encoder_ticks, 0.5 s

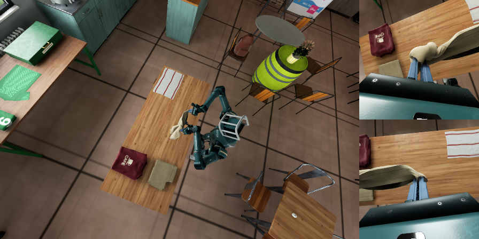R joints 130 27 -98 104 -84 84 -114, 473 -72 1307, 53 -1 -85, 14 -99 9, 3. L joints 137 41 -106 111 98 -81 38, 470 154 1309, 53 2 -85, -42 -86 -28, 8. Torso joints 505. Base. Camera 532 629 2724, 0 -37 -93, -92 -37 15
3531,2360,928,3233,1095,3007,752,3,3603,2515,847,3311,3160,1121,2475,8,505,0,0,2048

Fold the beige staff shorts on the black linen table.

3533,2357,929,3233,1095,3009,756,2,3605,2519,847,3315,3159,1120,2475,5,505,13,-48,2048
